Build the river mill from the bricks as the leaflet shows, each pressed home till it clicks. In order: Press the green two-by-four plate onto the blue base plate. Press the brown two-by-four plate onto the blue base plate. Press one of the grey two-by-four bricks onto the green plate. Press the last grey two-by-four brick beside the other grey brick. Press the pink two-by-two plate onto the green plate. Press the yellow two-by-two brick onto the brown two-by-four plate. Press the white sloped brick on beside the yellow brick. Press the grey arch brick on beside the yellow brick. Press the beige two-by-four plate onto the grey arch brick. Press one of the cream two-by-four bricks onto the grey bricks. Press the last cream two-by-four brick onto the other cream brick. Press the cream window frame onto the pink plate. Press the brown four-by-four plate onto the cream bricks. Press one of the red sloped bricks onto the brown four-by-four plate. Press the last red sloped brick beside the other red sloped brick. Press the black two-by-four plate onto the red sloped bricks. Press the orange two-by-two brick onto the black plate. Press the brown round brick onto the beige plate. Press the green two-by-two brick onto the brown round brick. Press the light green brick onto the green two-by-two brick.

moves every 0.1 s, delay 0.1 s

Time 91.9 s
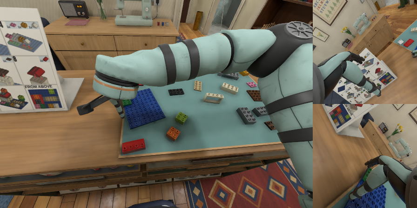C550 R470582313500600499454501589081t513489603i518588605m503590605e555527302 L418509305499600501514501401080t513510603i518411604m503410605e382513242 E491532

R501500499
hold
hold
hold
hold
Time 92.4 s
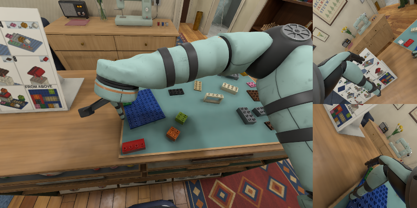C550 R470583313500600499454501589081t513489603i518588605m503590605e555527302 L418509305499600501514501401080t513510603i518411604m503410605e382513242 E491532

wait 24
R501500500
R501501500
R501503499
R501505499
R501505499
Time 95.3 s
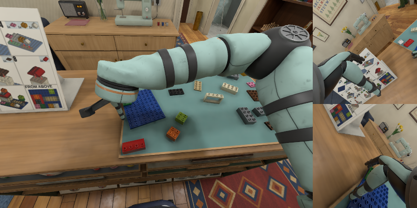C550 R470584313500600499455501589081t513489603i518588605m503590605e554528303 L418509305499600501514501401080t513510603i518411604m503410605e382513242 E491532

R501504499
R502504500
R504503501
R506500501
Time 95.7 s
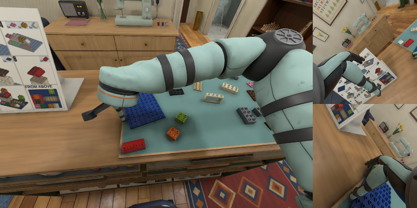C550 R470587313500600499454501589081t513489603i518588605m503590605e554529303 L418509305499600501514501401080t513510603i518411604m503410605e382513242 E491532

R507499502500501501500
R506499502500503500500
R506499502500505500500
R507499502500505500500
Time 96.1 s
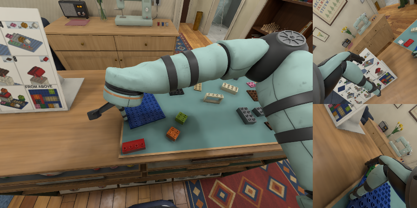C550 R472587314500600499456501590081t513489603i518588605m504590605e556530303 L418509305499600501514501401080t513510603i518411604m503410605e382514242 E491532

R507498503500505500500
R507498502500504500500
R506499501500504500500
R504499501500503500500
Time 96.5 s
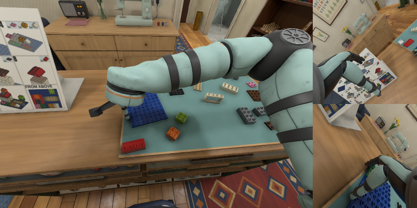C550 R475587316500600500462500593081t513489603i518588605m504590605e557529303 L418509305499600501514501401080t513510603i518411604m503410605e382514242 E491532

R503499501500502500500
R503499500
hold
hold
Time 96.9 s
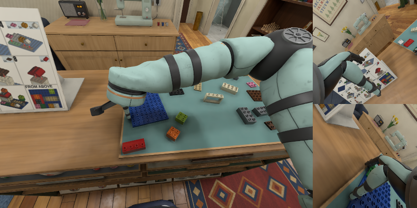C550 R476587316500600500465500594081t513489603i518588605m504590605e558528303 L418509305499600501514501401080t513510603i518411604m503410605e382514242 E491532

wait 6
R499497498
R496494497
R497490498
R500487499
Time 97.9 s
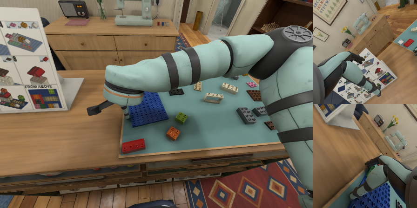C550 R475586316500600500466500594081t513489603i518588605m503590605e557528303 L418509305499600501514501401080t513510603i518411604m503410605e382513242 E491532

R501487498
R501488498
R501491499
R501494499
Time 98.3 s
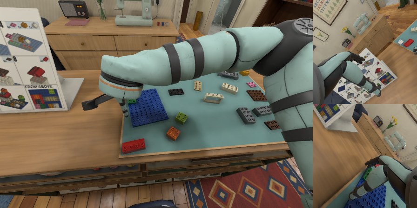C550 R474581316500600500466500594081t513489603i518588605m503590605e557525302 L418509305499600501514501401080t513510603i518411604m503410605e382513242 E491532

hold
hold
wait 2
R503499504500501500500t500511502i500494501m500494501
R504499508500502500500t500516502i500489501m500488501
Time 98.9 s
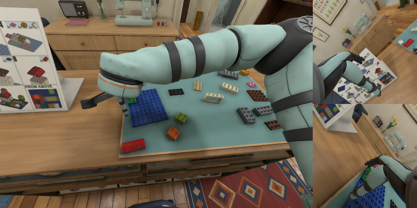C550 R474580315500600500466500594081t513489603i518588605m503590605e557524301 L418509305499600501514501401080t513510603i518411604m503410605e382513242 E491532

R505499510500502500500t500516501i500489500m500488500
R505499511500502500500t500511500i500493499m500489500
R505499511500502500500t499509500i500493499m500489500
R505499510500502500500t499506500i500489500m500488500
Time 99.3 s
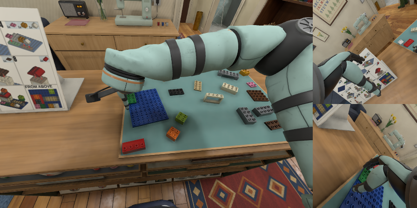C550 R476580320500600499468501595059t513506605i518576605m503577605e558525302 L418509305499600501514501401080t513510603i518411604m503410605e382513242 E491532

R505499510501502500500t500506500i500489500m500489500
R505498510501502500500i500495500m500495500
R505499510500502500500t500503500i500497500m500497500
R505500509500502500500t500501500i500498500
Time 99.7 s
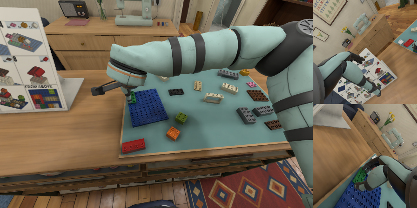C550 R478580325500600500471500596040t513512605i517565605m503565606e559525302 L418509305499600501514501401080t513510603i518411604m503410605e382513242 E491532

R503499505t500507499i500493499m500496499
R502498501t500501500i500499500m500499500e501506502
R501498499
Rt500498500
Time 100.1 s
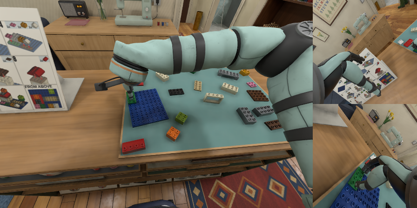C550 R479581328500600499473501596034t513516605i517561605m503563605e560526302 L418509305499600501514501401080t513510603i518411604m503410605e382514242 E491532

Rm500501500
hold
R501499499
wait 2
R500499499
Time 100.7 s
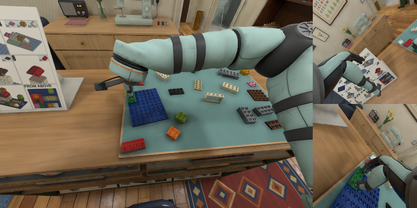C550 R479580327500600500473501596036t513515604i517563605m503564605e560526302 L418509304499600501514501401080t513510603i518411604m503410605e382513242 E491532

R499501499
R499501499500499501500
R500501499
hold
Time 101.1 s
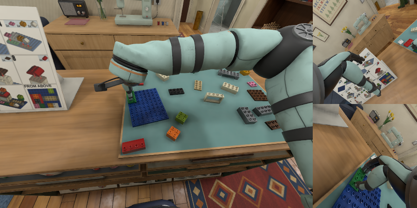C550 R478581327500600499472500596036t513515604i517563605m503564605e560527302 L418509304499600501514501401080t513510603i518411604m503410605e382513242 E491532

R501500500
hold
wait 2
R501499498
R501500499
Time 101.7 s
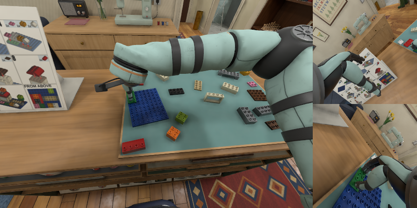C550 R478582328500600499472500596036t513515604i517563605m503564605e560527302 L418509304499600501514501401080t513510603i518411604m503410605e382513242 E491532

R501500499
R501500499
R501501499
hold
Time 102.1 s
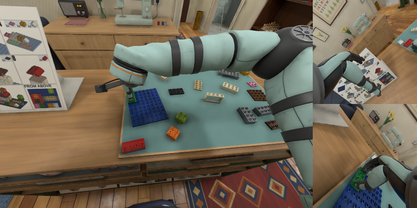C550 R478582328500600500472500596037t513515604i517563605m503564605e559528302 L418509304499600501514501401080t513510603i518411604m503410605e382513242 E491532

R501501499
R501502499
hold
hold
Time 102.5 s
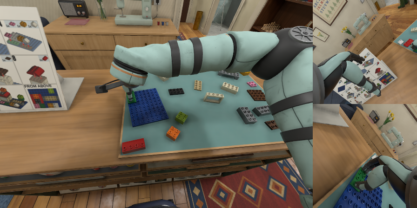C550 R478583328499600500472500596037t513515604i517564605m503564605e559528303 L418509304499600501514501401080t513510603i518411604m503410605e382513242 E491532

hold
R501501500
R501502500
hold
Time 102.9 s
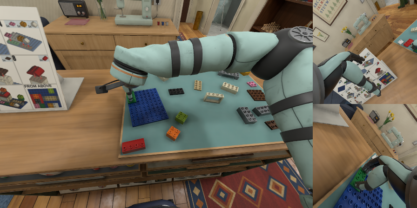C550 R478583328499600500472500596037t513514604i517564605m503564605e559528303 L418509304499600501514501401080t513510603i518411604m503410605e382513242 E491532

R501503499
hold
R502503499
R502504499
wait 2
R501504499
R501504499500500500500
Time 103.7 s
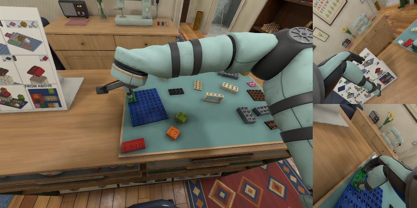C550 R478583328499600500472500596037t513514604i517564605m503564605e559528303 L418509305499600501514501401080t513510603i518411604m503410605e382513243 E491532

R501505499501500500500
R501505498501500500500
R501505498501500500500
R501505499502500500500
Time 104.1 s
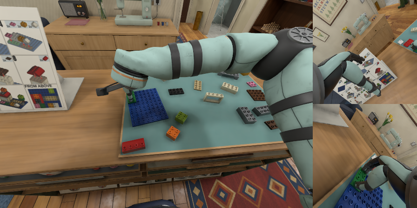C550 R478583328499600503472497596037t512514604i517564605m503564605e559528303 L418509305499600501514501401080t513510603i518411604m503410605e382513243 E491532

R501505499
R502505499500500500500
hold
hold
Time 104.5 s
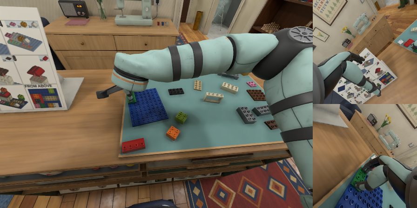C550 R478583328498600505472494596037t512514604i517564605m503564605e560528303 L418509305499600501514501401080t513510603i518411604m503410605e382513243 E491532

hold
R501506499500500500500
R501507499501500501500t501501500
hold
R500508499501500500500i501499500
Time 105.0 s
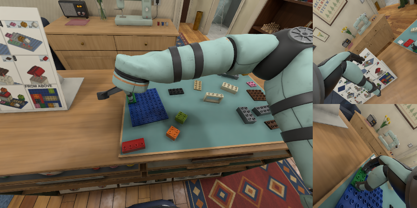C550 R478584328498600507472493596037t512515604i517564605m503564605e560528303 L418509305499600501514501401080t513510603i518411604m503410605e382513243 E491532

Rm500499501
hold
Rt502500501m500498501
hold
R501508500
R501507500499501500500m501498500
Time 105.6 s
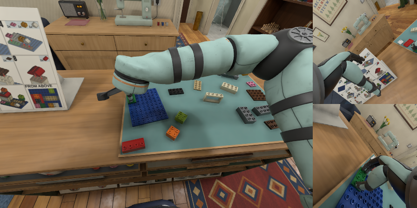C550 R478584328498600507472492596036t512515604i518563605m503564605e559528303 L418509305499600501514501401080t513510603i518411604m503410605e382514243 E491532

R501505501498501499500i499500500
R501502501496500499500
R501498501495500499500t503501501i499501500
R501494500496500499500t501501500
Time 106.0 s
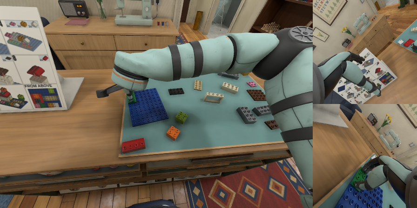C550 R478583328499600503472496596036t513515605i518562605m504563605e560528303 L418509305499600501514501401080t513510603i518411604m503410605e382513243 E491532

R501489499497500499500
R501486499m500501500
R501486499t499500500
R501489499m499501500
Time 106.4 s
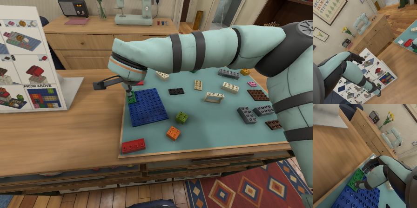C550 R478579327500600500472500596035t514516605i517563605m504563605e559526302 L418508304499600501514501401080t513510603i518411604m503410605e382513242 E491532

R501493500t499499500
R501495500
R501496499
hold
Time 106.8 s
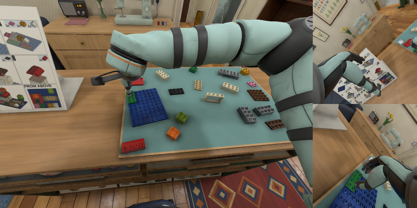C550 R478576327500600500472500596036t513515605i517563605m503563605e560524301 L418508304499600501514501401080t513510603i518411604m503410605e382513242 E491532

hold
hold
hold
R503494499500501500500t500495500i500505500m500505500
R507489498500502500500t500490500i500511500m500511500
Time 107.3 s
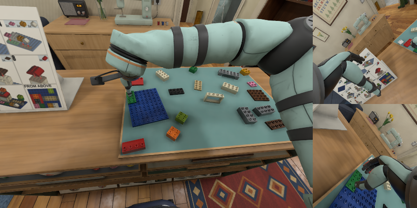C550 R478576327500600500472500596036t513515605i517564605m503563605e560524301 L418508304499600501514501401080t513510603i518411604m503410605e382513242 E491532

R513486496500504500500t500485500i500516500m500516500
R520486495500507500500t500485500i500515500m500515500
R531491494500511500500
R540497492500513500500
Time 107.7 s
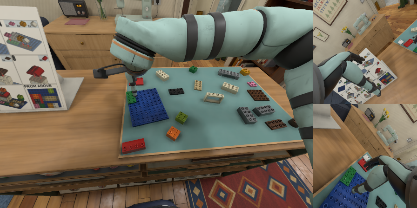C550 R485571326500600500480500598068t513499605i518580605m503580606e564520300 L418508304500600501514501401080t513510603i518411604m503410605e382513242 E491532

R544499491499515500500
R546499491499516499500
R545499491500516499500
R545499491500516499500
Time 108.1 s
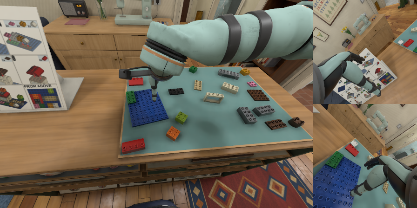C550 R503571322499600500503500600074t513496605i518583605m503582605e576517296 L418508304499600501514501401080t513510603i518411604m503410605e382513242 E491532

R545499490499517499500e528500489
R545499490499517499500
R545499490499516499500
R546497491500516499500
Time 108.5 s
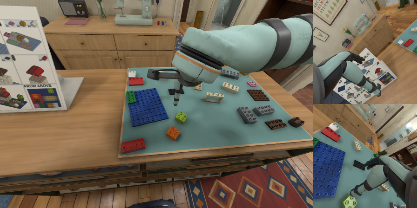C550 R523570318499600500527500596074t513496605i518583605m503582605e589516290 L418508304499600501514501401080t513510603i518411604m503410605e382513242 E491532

R546497491500516499500
R545498490499516499500
R545500490499517499500
R546500491500517499500
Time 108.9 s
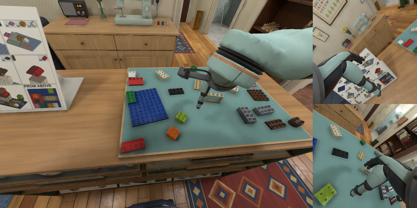C550 R542570315499600500549501587074t513496605i518583605m503582605e603515281 L418508304499600501514501401080t513510603i518411604m503410605e382513242 E491532

R546499491500516499500
R546499490499516499500
R547499490499517499500
R547499491500517499500
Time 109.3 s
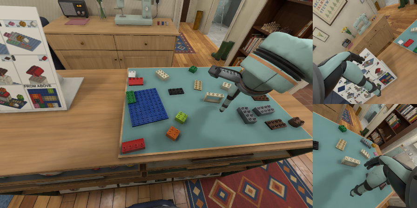C550 R562570311499600500569501572074t513496605i518583605m503582605e615518269 L418508304499600501514501401080t513510603i518411604m503410605e382513242 E491532

R546499492500516499500
R546499492500516499500
R546499492500516499500
R545499492500516499500
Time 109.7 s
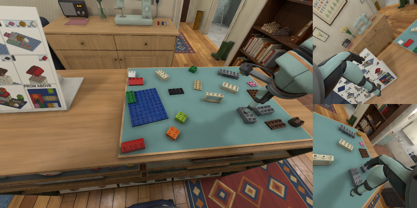C550 R580570308499600500583501556074t513496605i518583605m503582605e624524255 L418508304499600501514501401080t513510603i518411604m503410605e382513242 E491532

R544500492500516499500
R542500491499516499500
R537503491499514499500
R530508492500511499500
